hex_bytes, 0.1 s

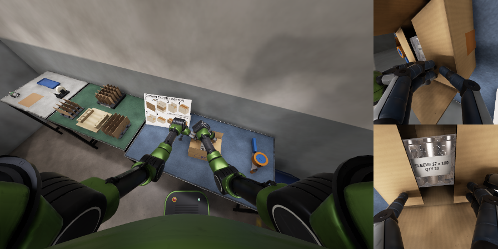R 160 901 439, 4 98 18, -97 -1 25, 116, tips 0 -65 146, 12 68 147, -12 68 146. L 62 894 448, 68 71 -18, -56 66 50, 8, tips 0 15 146, 12 -11 146, -12 -9 146. Base. Head 0 57. Camera 1030, 0 84 54, 100 0 0

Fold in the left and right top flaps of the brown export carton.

8008008008008008000078007E67F780080D7FE8008008008188307658107DE7F0E9C8007C47EF8008117FE80081B7FF800800800800800
